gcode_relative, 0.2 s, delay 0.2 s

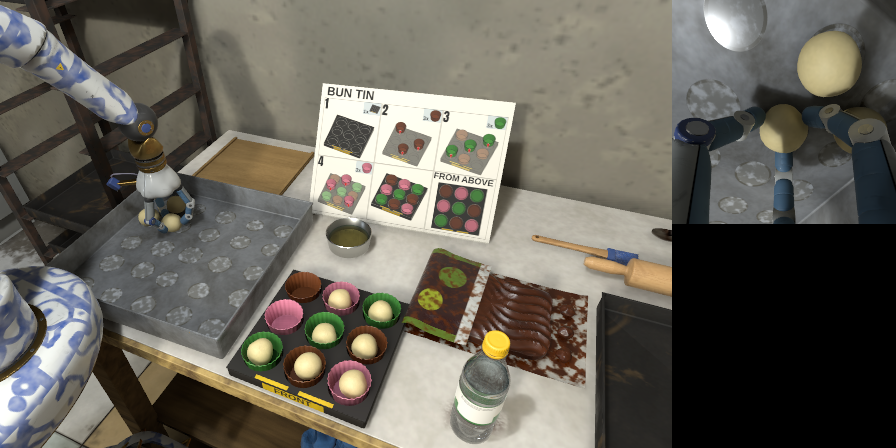R 497 77 28, 1 0 -100, 100 8 1, 39, tips 0 -27 147, 24 13 147, -24 14 147. Base. Camera -77 -647 706, 68 35 -64, 44 -90 -3

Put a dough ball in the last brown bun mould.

G91 G1 X-0.8 Y-4.3 Z31.0 A0.0 B0.0 C0.0 S21.9
